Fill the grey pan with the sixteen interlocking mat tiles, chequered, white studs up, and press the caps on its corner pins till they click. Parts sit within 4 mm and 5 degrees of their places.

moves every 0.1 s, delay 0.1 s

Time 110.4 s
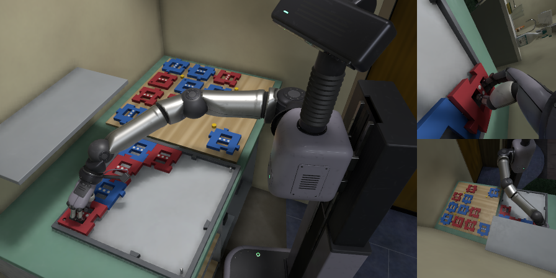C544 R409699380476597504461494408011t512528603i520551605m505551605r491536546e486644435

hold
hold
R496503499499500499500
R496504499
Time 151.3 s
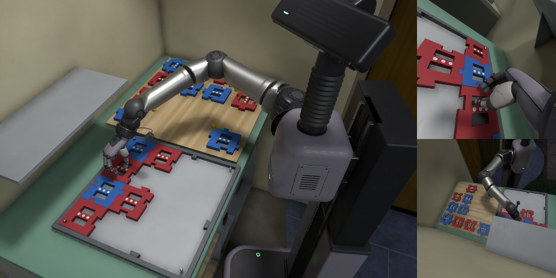C544 R428693421505599488413498450020t511520605i518554605m504551606r491535549e505632474

R491500544502523501500e522492520
R492500546502523500500e522492519
R494501548503524500500e522492518
R495502549503524500500e522494518
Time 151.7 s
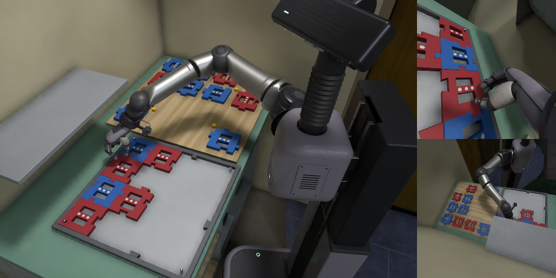C544 R425692436501599489403498474020t511520605i518554605m504551606r491535549e509630478

R497502549503524500500
R498501550502524500500
R500500549502524500500
R503500550503524500500
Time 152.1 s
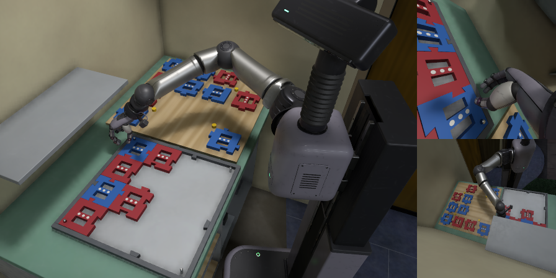C544 R425692452498600491400498501020t511520605i518554605m504551606r491535549e513628481

R505501550503524500500
R506502550503524499500
R507503551502524499500e522504514
R509504551502524499500
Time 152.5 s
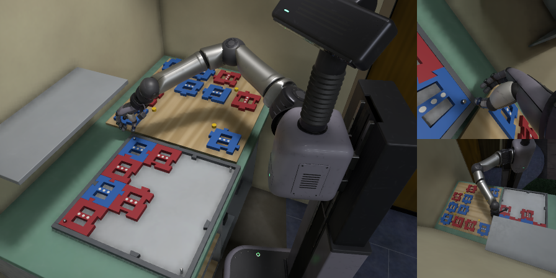C544 R427692469497600494404498528020t511520605i518554605m504551606r491535549e518628484

R511503550502524499500
R513501547503523499500
R515501545502523498500
R517502545502524498500
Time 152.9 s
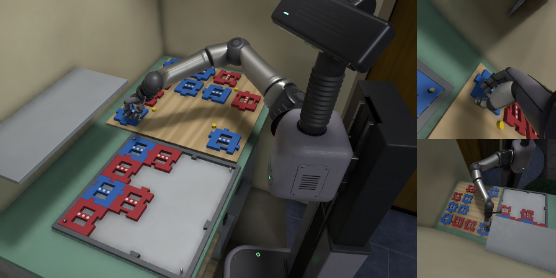C544 R432692485497600497415499552020t511520605i518554605m504551606r491535549e522629487

R519503546502524498500
R520504546502524498500
R521504546502524498500
R522503544502524498500e519507510
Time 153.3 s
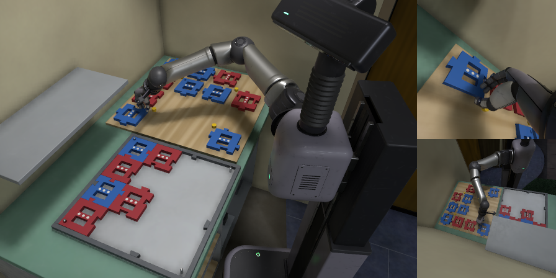C544 R438693500498600500432499573020t511520605i518554605m504551606r491535549e526629489

R524503542502524498500
R525502540501524498500
R527501539501523498500
R528499537501523498500
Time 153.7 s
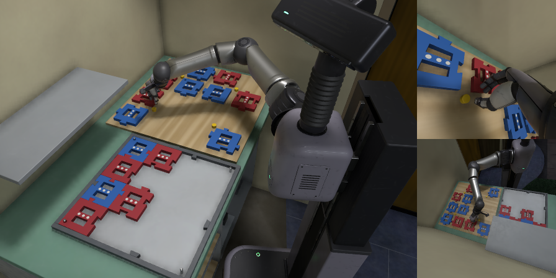C544 R447693514500600501454499589020t511520605i518554605m504551606r491535549e529630490

R528499535501523498500
R527499534501524498500
R526499532501524498500
R528499530501524497500
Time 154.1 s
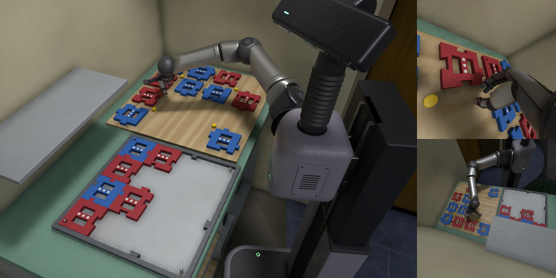C544 R455693524502600501475499597020t511520605i518554605m504551606r491535549e531631491

R529500528500524497500
R531501527500524497500
R530502526500524498500
R529502525500523498500
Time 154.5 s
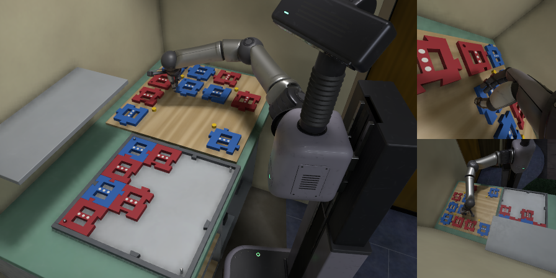C544 R466693535505600500505500600020t511520605i518554605m504551606r491535549e533631492

R527502523500523498500
R526503520500521498500
R523503516500519498500
R518503512500515498500
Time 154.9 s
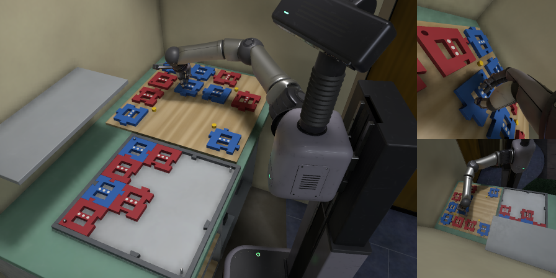C544 R475693542507600498529500596020t511520605i518554605m504551606r491535549e533632492

R512504507500511498500
R506505503500506499500
R502505501
R500504500
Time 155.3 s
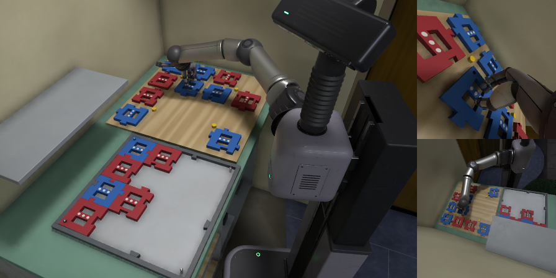C544 R479694544508600497538500592020t511520605i518554605m504551606r491535549e532632492

R499503499
hold
hold
hold
R499504500
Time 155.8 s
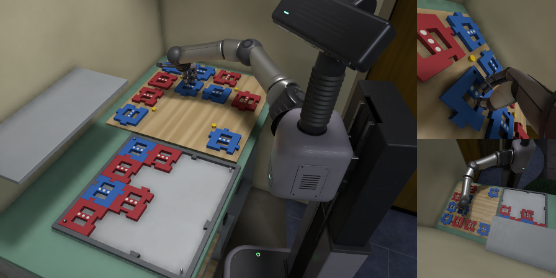C544 R479695544508600497538500592020t511520605i518554605m504551606r491535549e532632492

R498508500
R498511500
R498511500
R499511500
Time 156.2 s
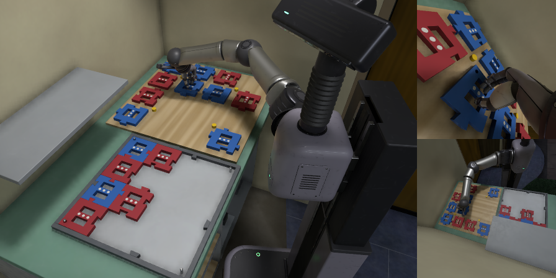C544 R479697544508600497538500592020t511520605i518554605m504551606r491535549e531633492

R499510500
R499507500
hold
Rm499500499
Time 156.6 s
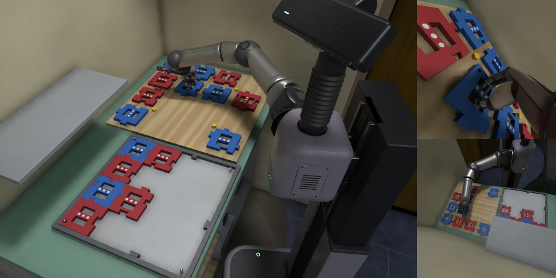C544 R479699544508600497538499592019t511520605i518554605m504551606r491535549e531634492

hold
Rm498500499
Rm499501500
Rt502504500i502500500m502502501r500499506
R500505499t502510498i502496499m503499500r500499505
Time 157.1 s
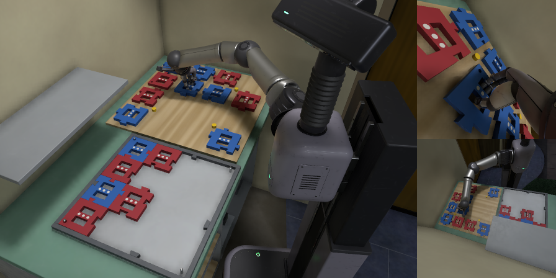C544 R478699544508600497538499592019t511520605i518554605m502550604r491535549e530634491

Rt503519494i500492497m502495498r500500502e506506504
R498505500499500500500t502519493i499491497m501493497r500500498
Rt502516494i499494498
Rt502517495i499493498m500492497r500500498
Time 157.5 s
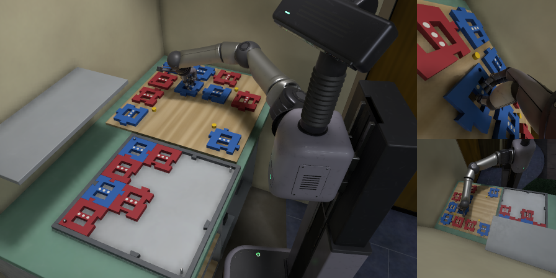C544 R479700544508600497538499592011t512526604i519550604m505550604r491534552e530635492

Rm500493498r500500498
Rt502516495i500494498m500494498r500500498
Rt502513496i500496499m500495498r500500498
R499501500t501510497i500497499m500496498r500501498
R499496500t501509498i500498500m500497499r500501498
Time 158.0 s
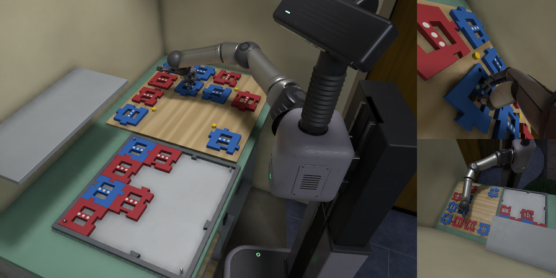C544 R479699544508600497539500592011t512526604i520550605m505550604r492534549e531635492

R499489500t501507498m500498499
R499483498t501507498i500498499r500501499
R495482493500497500500t500505499i499498499
R490486488500493500500t500504499i499499499
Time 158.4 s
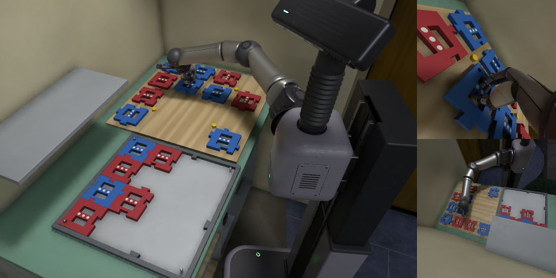C544 R479695544508600497538500593013t513526604i520551605m506551605r491536547e532633492

R483490481500488500500t500505498i499498499m499496498
R478491475500483500500t500506498
R474491468500480500500t500508498i500497499m500495498
R471491463500477500500t501512497i500495499m500494498
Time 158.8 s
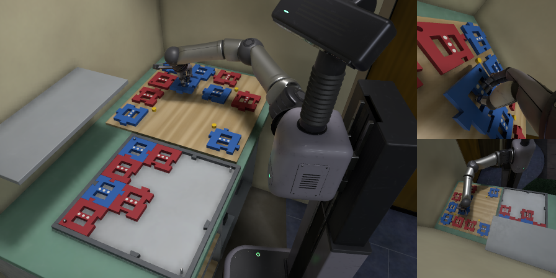C544 R473692537508600498522500597012t513526604i519551605m505550604r491536547e533631492

R469493459500476500500t501514496i499494498m500493497
R468495457500475500500i499493498m499492497
R470498455500475500500t500512496i499494498
R471500454500475500500t500511497m500493498e504501502
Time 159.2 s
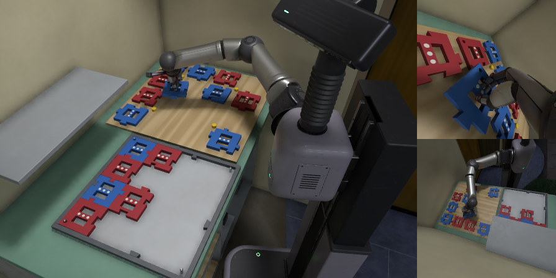C544 R463690524509600501495500600011t513526604i520551605m504550604r491536547e533629492

R474501453500476500500t500510497i500496499m500494498
R475501453500476500500t500509498m500495498
R475499451500476500500t500508498i500497499m500496498
R475498448500475500500t500506498i499498499
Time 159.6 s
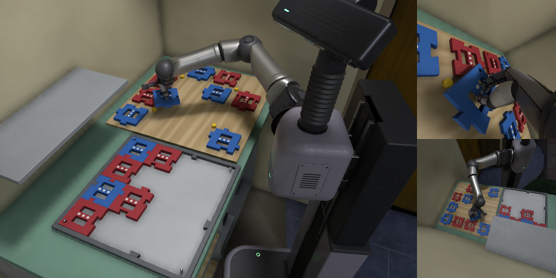C544 R455690509508600503468500595012t513526604i520551605m505550605r491536547e531628491

R476498445500475500500t500505499i500499500m500497499
R478499443500475500500t499504499m500498499r500500501
R480500442500475500500t499505499m500497499
R481500442499475500500e496498497
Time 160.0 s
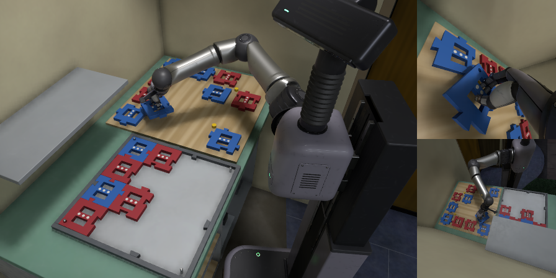C544 R449689493507600505446499584013t513525605i520551605m505550605r491536548e528627489

R483500442499476500500t500504499m500498499r500499501e496499497
R485500441500476499500t500503499r500499502e496499497
R487501440500476500500i499500500
R489501438500475500500t500503499r500500502
